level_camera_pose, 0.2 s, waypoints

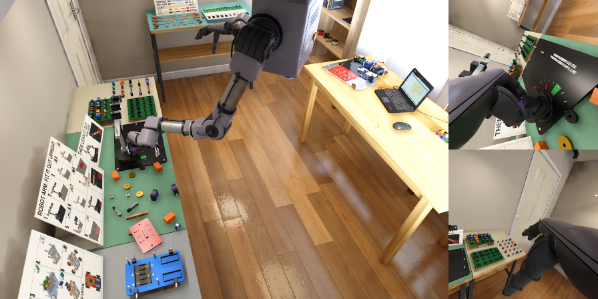R -95 700 1530, -50 86 -6, -72 -38 58, 96, tips 15 -12 123, 26 105 124, 5 106 125, -16 106 122, -40 102 103. L -431 1016 1070, -51 86 -1, 25 14 -96, 15, tips 15 -31 124, 22 -62 125, 5 -60 125, -12 -43 56, -28 -40 51. Base. Camera 1947, 0 69 73, 100 0 0
R476675632450586494428462558096t500500500i500500500m500500500r500500500l500500500 L392754518449586499525514404015t500500500i500500500m500500500r500500500l500500500 B500500500

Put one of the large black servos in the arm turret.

L393754517450587498525512404000t502478492i499511496m500510495l500501500
